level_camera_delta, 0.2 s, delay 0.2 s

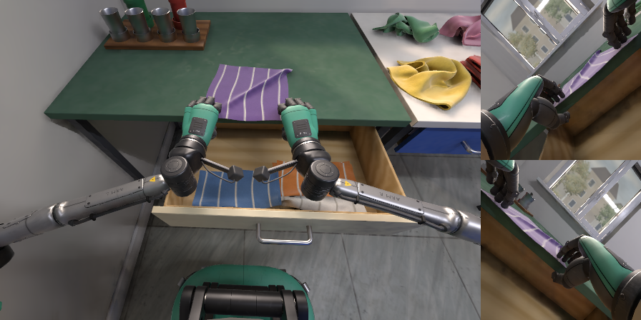R 115 377 355, 3 70 71, -15 -70 70, 31, tips 15 24 124, 21 71 126, 4 70 126, -12 71 122, -28 72 109. L -75 377 363, 3 70 71, -20 70 -68, 32, tips 15 -24 124, 21 -72 126, 4 -69 125, -12 -70 122, -28 -73 109. Base. Camera 1152, -1 85 52, 100 1 0

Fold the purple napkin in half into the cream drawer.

R500502496499500500496t500500500i499493498m500501500r500500500l500500500 L500503494499500500485t500500500i500508498m500500501r500500500l500500500 B500500500
